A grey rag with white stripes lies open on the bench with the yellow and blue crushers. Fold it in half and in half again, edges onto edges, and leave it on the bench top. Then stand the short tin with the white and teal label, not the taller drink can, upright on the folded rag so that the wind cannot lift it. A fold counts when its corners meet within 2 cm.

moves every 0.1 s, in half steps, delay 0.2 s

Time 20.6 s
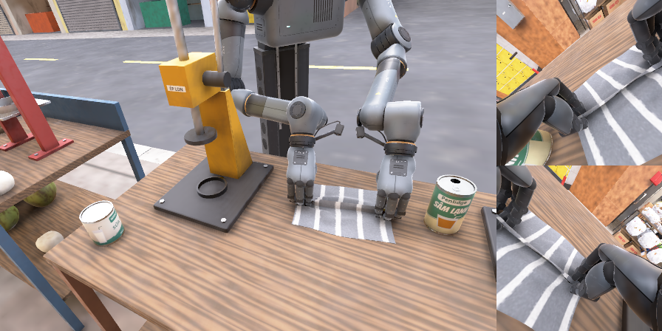C533 R525621388501600501473501404003t516532624i524553625m506550625r487548621e476576482 L567620371500600499537501593004t517468624i524449625m506447625r487452621e604551475

Rm500490494 Lt500490499
R499514498t505535482i498478489m500489494 L504512499503500500500t501488496i500505498m500503498
Rt505535482 Lt503474490i499513494m500507496
Lt505463482i498521490m500512494
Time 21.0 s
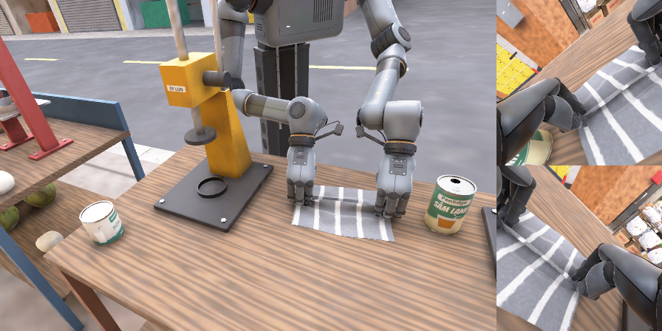C533 R525622388501600502473502404000t516537623i524550625m506549624r487548621e476576482 L567620372500600500537500593000t516465625i524450625m506451625r487452621e604551475

L503512500t506460480i498522489m500513494
hold
hold
R498494501 L503494500i498522489
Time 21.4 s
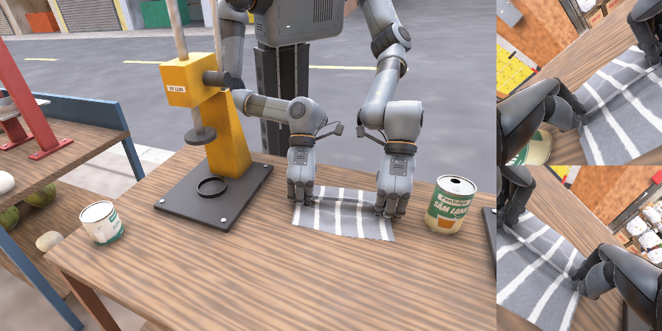C533 R525622388501600502473502404000t516537623i524550625m506549624r487548621e476576482 L567620372500600500537500593000t516463624i524451624m506452625r487452621e604551475

R497474500501502502500 L503472498
R497448492498502501500t506535482m500488494 L500448490m500512493
R496430488497500502500 L496432485
R491430479491500505500 L492430476494500502500
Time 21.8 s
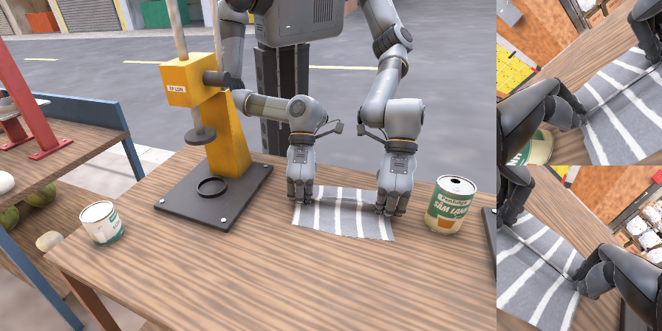C533 R525618388500600502472502404000t516537623i524549625m506549624r487548621e476576481 L567616371500600501537499593000t516463624i524451624m506452625r487452621e607551475

R488436469486500505500 L490434467488500504500
R488440461485500504500 L489440460486500505500
R486444460486500505500 L488444459486500505500
R488456469490500503500e490488475 L488456469488500504500
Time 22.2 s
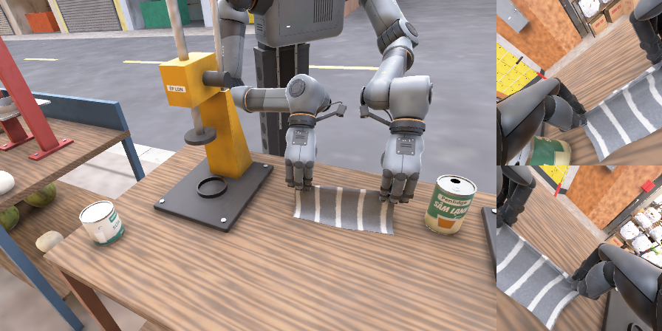C533 R523605383498600496472496404000t516537623i524549625m506549625r487548621e476575478 L565603366499600496537504593000t516463624i524451624m506452625r487452621e607548473

R491472482494500502500 L492472481492500503500
R495486491
R498496497498500501500 L500496497
R500500500
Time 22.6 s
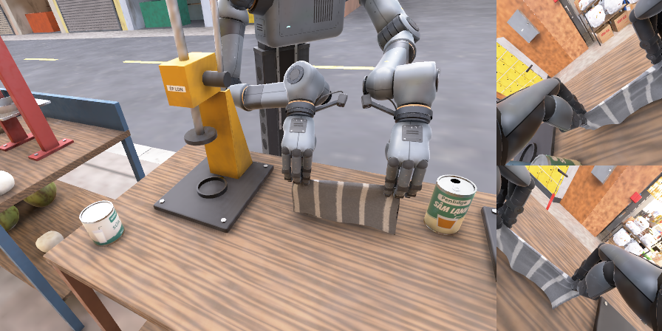C533 R521595376496599488472488405000t516537623i524549625m506549625r487548621e474572473 L563593359495599488537513592000t516463624i524451624m506452625r487452621e605544470

hold
hold
hold
hold
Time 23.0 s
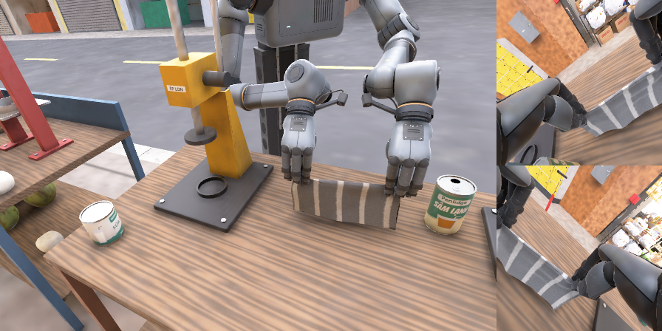C533 R521594376495599488472487405000t516537623i524549625m506549625r487548621e474572473 L563593359495599488537513592000t516463624i524451624m506452625r487452621e605544470

hold
hold
hold
hold
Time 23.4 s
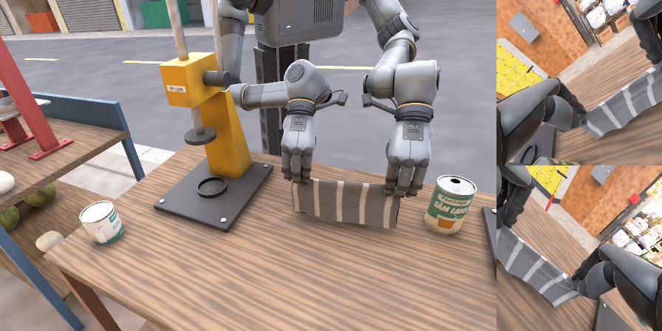C533 R521595376495599488472487405000t516537623i524549625m506549625r487548621e474572473 L563593359495599488537513592000t516463624i524451624m506452625r487452621e605544470

hold
hold
hold
hold
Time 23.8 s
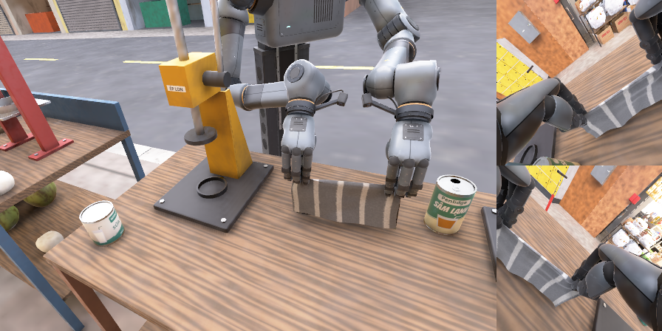C533 R521595376495599488472487405000t516537623i524549625m506549625r487548621e474572473 L563593359495599488537513592000t516463624i524451624m506452625r487452621e605544470

hold
R503502513491500502500 L504502512492502503500
R508506527484498502500 L510508525485502507500
R511520534479498506500 L514524535481500508500
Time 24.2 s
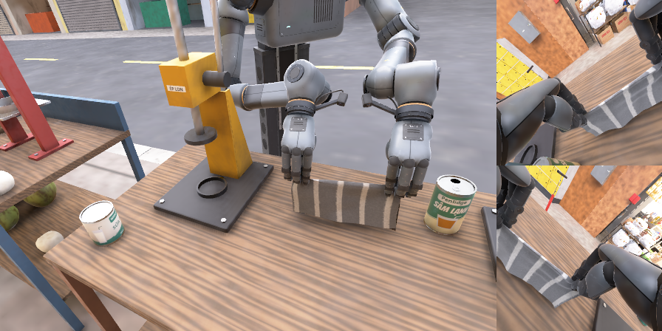C533 R521595376495599488472487405000t516537623i524549625m506549625r487548621e474572473 L563593359495599488537513592000t516463624i524451624m506452625r487452621e605544470

R514538537475500507500 L513538536476500508500
R512548539473500508500 L512548539473500511500
R514548540473500508500i498478489 L513546543474502512500
R516546546473500508500 L516546546474502512500
